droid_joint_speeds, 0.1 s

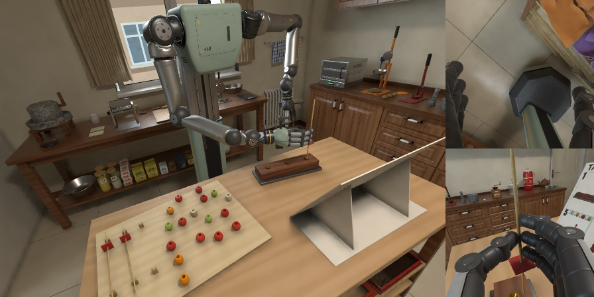R joints 5 4 -29 80 -28 8 92, 551 142 1024, 56 83 0, 83 -56 0, 1, tips 0 -10 145, 23 9 147, 0 8 147, -23 8 147. L joints 59 93 -129 122 -12 -30 -146, 207 441 885, 17 2 -99, 49 -87 7, 126, tips 0 76 145, 23 -74 147, 0 -74 147, -23 -74 147. Torso joints 929. Base. Camera 1011 -546 1431, -75 44 -50, 55 83 -9

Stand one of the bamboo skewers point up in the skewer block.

[-0.10, -0.05, -0.06, 0.07, 0.07, -0.04, -0.07, 1.00, 0.000, 0.000, 0.000, 0.000, 0.000, 0.000, 0.000, 0.000, 0.000, 0.000, 0.000, 0.000, 0.00, 0.00, 0.00, 0.00, -0.01, -0.01, 0.01, 0.00, 0.000, 0.000, 0.000, 0.000, 0.000, 0.000, 0.000, 0.000, 0.000, 0.000, 0.000, 0.000, 0.000, 0.000, 0.000, 0.00]
